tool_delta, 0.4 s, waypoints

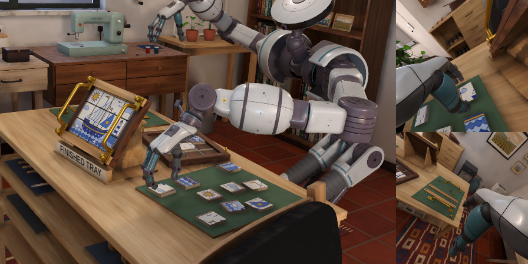R -103 399 2404, 0 100 0, -84 0 -55, 119, tips 21 -14 152, 30 130 154, 6 130 155. L -53 641 1442, 0 100 0, 72 0 70, 67, tips 21 -14 153, 30 -102 155, 6 -102 154. Base. Camera 693, 2 32 95, 100 -8 0

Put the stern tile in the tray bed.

R500500500t500500500i500500500 L500500524500500500499t500500500i500501500m500500500 B500500500
